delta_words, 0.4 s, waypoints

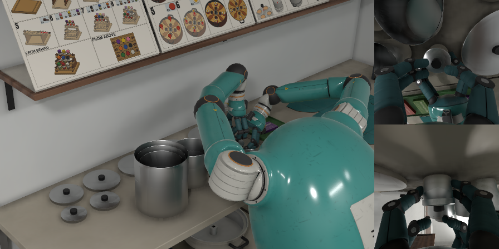R 191 1082 1857, -56 64 -52, 68 0 -73, 51, tips 0 -32 145, 12 34 147, -12 36 146. L 184 1034 1850, 3 100 -7, -38 7 92, 26, tips 0 22 130, 12 -21 131, -12 -21 130. Base. Camera 1110, 1 47 88, 100 -1 0

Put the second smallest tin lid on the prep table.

R right 0 close 14t500522494i500482497m500482496 L down 20 open 1t500500500i500500499m500500500
